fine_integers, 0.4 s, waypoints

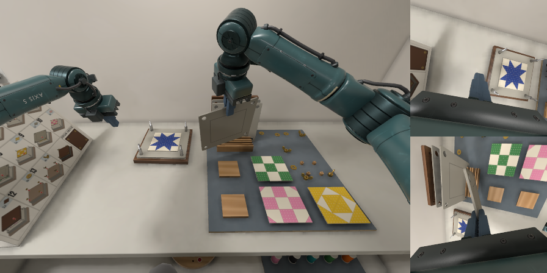R 537 -171 238, 28 -10 -95, -95 -18 -26, 4. L 699 189 137, 39 -17 -90, -23 -97 9, 0. Base. Head -12 38. Camera 114 -17 489, 77 -16 -61, -20 -98 0
53706,-17134,23837,-22892,19403,-4245,361,69875,18869,13725,29232,-3122,6281,0,0,0,0,-2013,6598

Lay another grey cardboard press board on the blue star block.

48639,-10946,24391,-25139,14263,-7969,0,69904,18862,13861,29232,-3120,6288,0,2,3,0,-1998,6594
